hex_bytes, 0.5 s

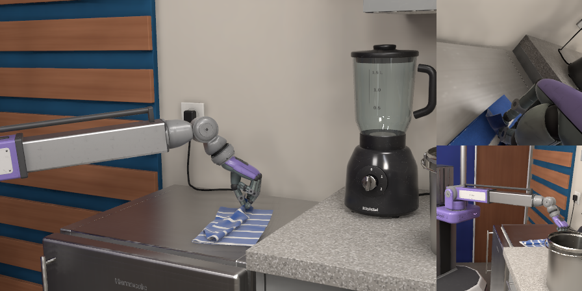R 64 451 1635, -1 100 0, 100 1 5, 0, tips 15 42 123, 25 52 120, 2 49 123, -8 28 67, -17 31 58. Camera 1332, 0 18 98, 100 2 0

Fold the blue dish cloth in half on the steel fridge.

7A19277F56937FC751FFA8008008008008008008008008008018037E4800800800
